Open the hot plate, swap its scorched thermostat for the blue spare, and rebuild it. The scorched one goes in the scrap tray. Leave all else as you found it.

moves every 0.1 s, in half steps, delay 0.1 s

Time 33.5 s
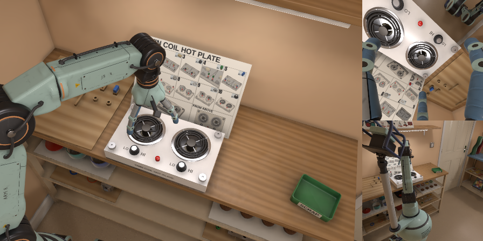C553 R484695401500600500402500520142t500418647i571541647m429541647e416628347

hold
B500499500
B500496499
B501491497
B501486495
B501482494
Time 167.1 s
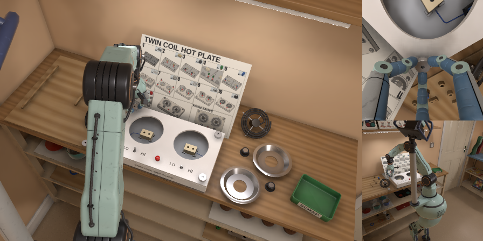C553 R466737444499600500401499484022t500482646i517509646m484509646e466628371

R500498500500384500500
R500498500500384500500
R500498500502394499500
R500498500502434499500
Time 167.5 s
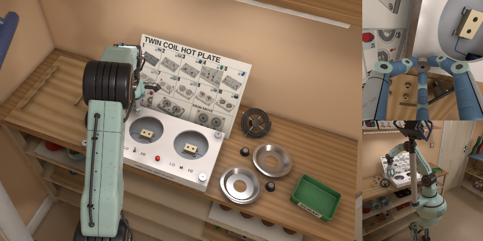C553 R466737444500600500450499414022t500482646i517509646m484509646e466628371

R500500500500476500500
hold
R500498500
R500498500500502500500t500512494i485491492m514492492
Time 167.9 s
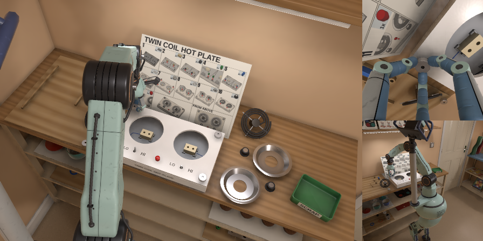C553 R466737444500600500477500403022t500482646i517509646m484509646e466628371

R500500500500506500500t500504499i495497498m505497498
R500498500500510500500t500499500i501500500m499500500
R500498500500518500500t500497500i502501500m497501500
R500500500500532500500t500495500i504503500m496502500
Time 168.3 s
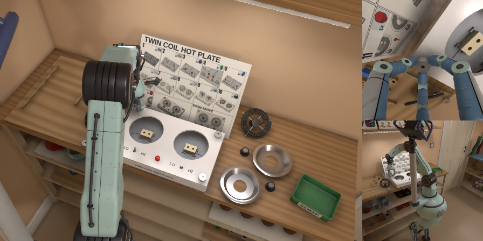C553 R466737445500600500472500404025t500480647i518509647m483510646e466628371

R500500500500562500500t500493500i505504500m494503500
R499500498500590500500t500495500i504504500m496502500
R499500498498602501500i502502500
R500500500498606501500
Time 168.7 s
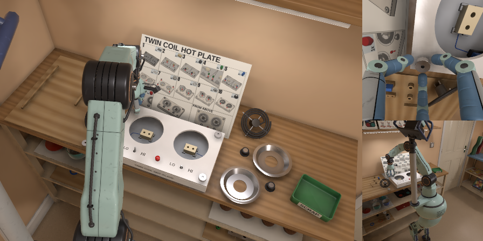C553 R466737444500600500427500432037t500474647i523513647m477513646e466628371

R501502502500606500500
R500502500500606500500
R499500498500606500500
R500498500500606500500
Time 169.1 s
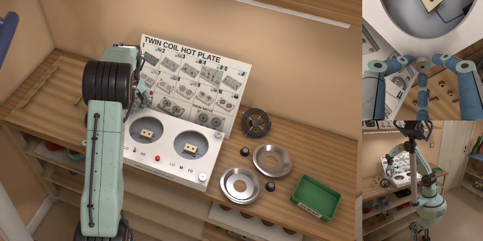C553 R466737444500600500400500505037t500474646i523513647m477513646e466628371

R500500500500606500500
R500500500498606501500
R500500500498606501500
R500500500500606500500
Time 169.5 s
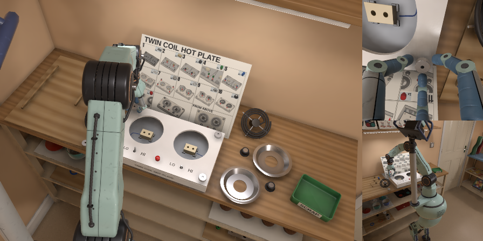C553 R466737444500600499435500576037t500474646i523513647m477513646e466628371

R500500500500604500500
R500500500500604500500
R500500500500606500500
R500500500501606502500
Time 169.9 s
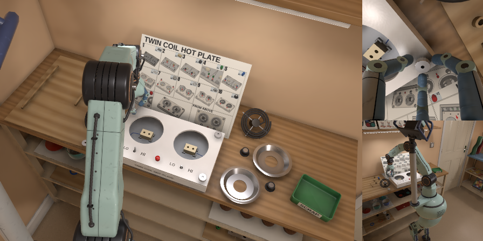C553 R466737444500600499509501600037t500474646i523513647m477513646e466628371

R500500500501604502500
R500500500500606500500
R500500500500606500500
R500500500500600500500
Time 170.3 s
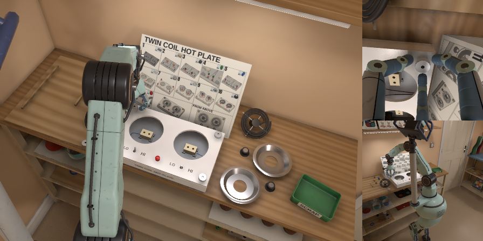C553 R466737444500600500578500563037t500474646i523513647m477513646e466628371

R500500500500560500500
R500500500500522500500
hold
hold
